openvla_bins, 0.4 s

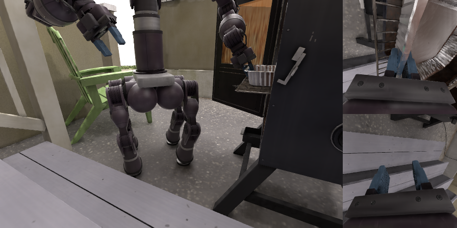R -180 -209 519, 56 79 25, 82 -48 -31, 50. L 367 -192 775, 50 86 10, 73 -36 -58, 13. Camera 715, -3 -93 -36

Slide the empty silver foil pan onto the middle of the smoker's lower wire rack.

128 128 128 128 128 128 136 128 128 128 128 128 128 141
